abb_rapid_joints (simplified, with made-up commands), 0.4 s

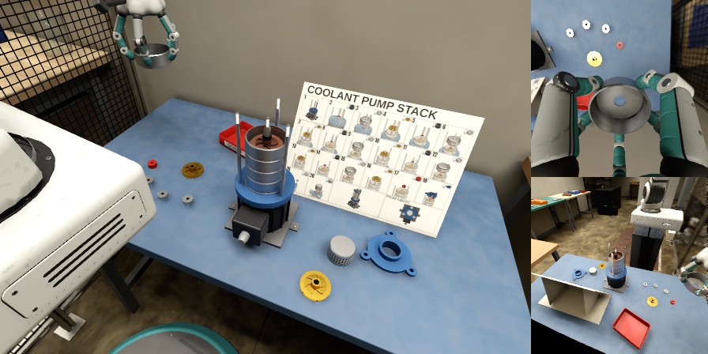R joints -31 34 93 0 53 1, 555 296 316, 0 -1 -100, 86 51 -1, 85, tips 0 -51 146, 49 -16 146, 30 40 146, -29 40 146, -47 -15 146. Torso joints 804. Base. Camera 34 -304 584, 66 33 -68, 48 -88 3
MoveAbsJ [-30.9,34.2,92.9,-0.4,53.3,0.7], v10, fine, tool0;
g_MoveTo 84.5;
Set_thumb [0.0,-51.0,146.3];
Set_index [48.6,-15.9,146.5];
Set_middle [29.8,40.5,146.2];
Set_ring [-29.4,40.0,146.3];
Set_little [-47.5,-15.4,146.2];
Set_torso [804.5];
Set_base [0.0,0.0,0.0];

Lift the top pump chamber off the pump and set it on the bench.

MoveAbsJ [-33.2,45.8,87.8,-0.1,46.4,2.8], v300, fine, tool0;
g_MoveTo 69.9;
Set_thumb [0.0,-35.3,142.7];
Set_index [27.6,-10.6,141.5];
Set_middle [18.5,23.7,141.2];
Set_ring [-17.4,23.3,141.0];
Set_little [-26.9,-8.8,140.7];
Set_base [0.0,-0.2,0.0];
